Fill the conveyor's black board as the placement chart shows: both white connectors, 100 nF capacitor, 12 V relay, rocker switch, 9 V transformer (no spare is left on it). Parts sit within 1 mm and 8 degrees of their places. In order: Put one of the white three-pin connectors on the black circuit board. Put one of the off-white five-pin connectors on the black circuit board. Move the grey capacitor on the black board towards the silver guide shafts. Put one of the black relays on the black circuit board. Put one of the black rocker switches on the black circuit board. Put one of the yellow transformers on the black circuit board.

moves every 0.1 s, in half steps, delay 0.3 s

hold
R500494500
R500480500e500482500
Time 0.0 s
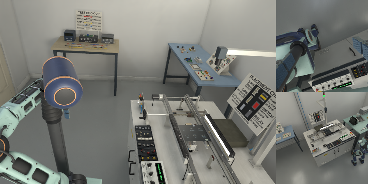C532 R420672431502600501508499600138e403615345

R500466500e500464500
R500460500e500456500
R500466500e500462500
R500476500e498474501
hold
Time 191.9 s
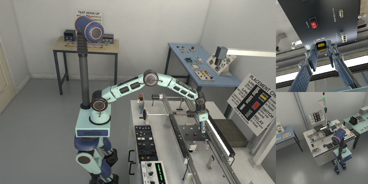C532 R642726504534594504490499599023e534632510

R501510502
R501502502
hold
hold
hold
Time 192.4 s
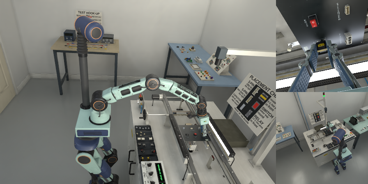C532 R645733504535594504489500599023e538639509

R500504500
R503508501
R503510501
R503510501
R501508502
R498500501
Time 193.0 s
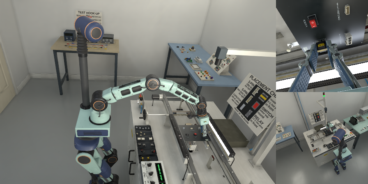C532 R645734504535594504489500599023e538640509

hold
hold
hold
hold
hold
hold
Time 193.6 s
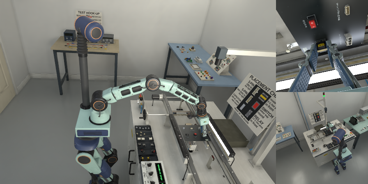C532 R645734505535594504489500599023e538640510

R499502498
hold
hold
hold
R502500499
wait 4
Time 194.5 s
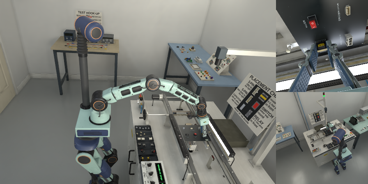C532 R645734504535594504489500599023e539640509

R500502500
hold
R500504500
R500504500
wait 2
R502502499
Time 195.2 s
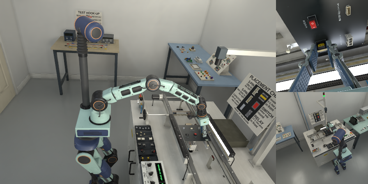C532 R645735504535594504489500599023e539641509

R502504499
hold
R503504501
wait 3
R500502500
hold
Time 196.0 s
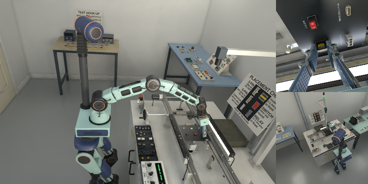C532 R645735504535594504489499599023e539641509

hold
hold
R500500500
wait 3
R500500500500500500515
R500500500500500500509
hold
hold
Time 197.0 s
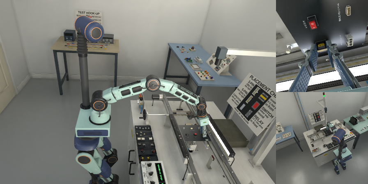C532 R645735504535594504489500599024e539641509

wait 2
R500492500
R499482503
R496466506
R487452511
R465444521
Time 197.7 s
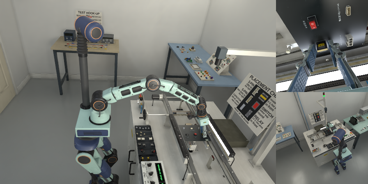C532 R645734504535594504489500599032e538640509

R440446529500500500500
R424444533
R419444530500500500504
R420444515
R424444501501500502524
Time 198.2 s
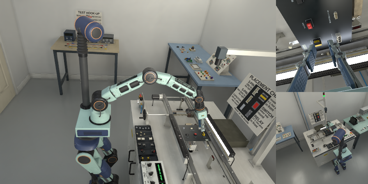C532 R635721510536593504489499599032e527622514

R439444487
R453448480499500503530
R469464485
R483478493501500502514
R490488497
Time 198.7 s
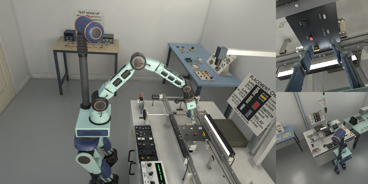C532 R616705511537593505489499599061e509605513

R493492498501500502505
R493492498
R493492498
R495494498
hold
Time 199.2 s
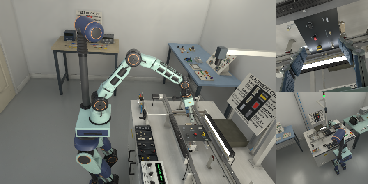C532 R612700509536593505489499599083e506602512

hold
hold
hold
hold
hold
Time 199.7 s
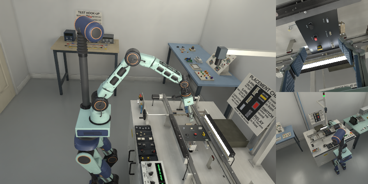C532 R610699509536593505489499599083e505602512

hold
hold
hold
hold
hold
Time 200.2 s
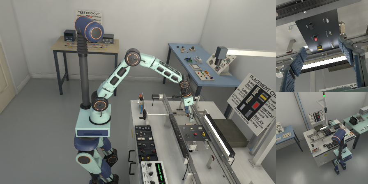C532 R611699509536593505489499599083e505602512

done
